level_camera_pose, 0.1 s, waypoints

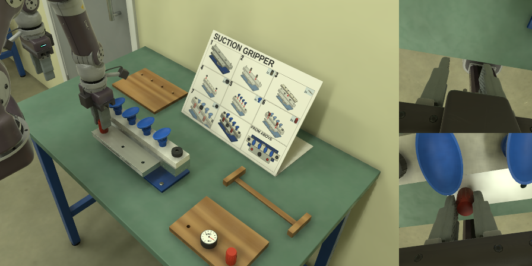R -281 709 871, 0 100 0, 74 0 -68, 24. L -468 626 1005, 0 100 0, 71 0 -70, 44. Base. Camera 838, 0 65 76, 100 0 0
R430677468500600500574500432024 L383657501500600500571500430044 B500500500

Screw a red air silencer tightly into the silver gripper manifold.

R430678468500600501503501400019
